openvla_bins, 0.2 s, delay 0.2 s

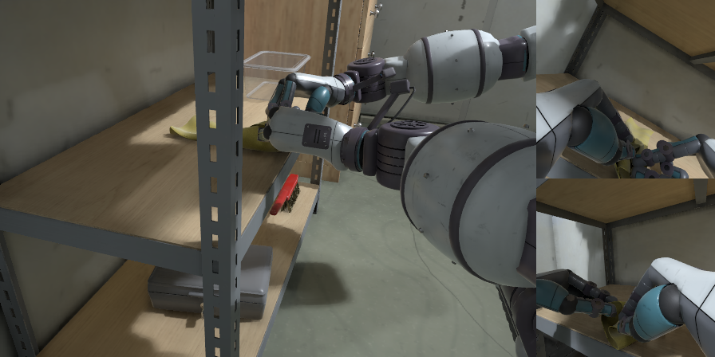R 30 -91 773, -43 84 -32, -84 -51 -20, 0, tips 21 51 154, 25 65 155, 9 54 89. L 12 -88 725, -34 -9 94, 93 13 35, 0, tips 20 -45 155, 25 -65 155, 8 -56 78. Camera 757, 4 -89 -45

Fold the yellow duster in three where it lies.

128 134 131 128 128 128 1 128 128 128 128 128 128 128 128 126 128 128 128 128 128 128 0 128 128 128 128 128 128 128 128 128
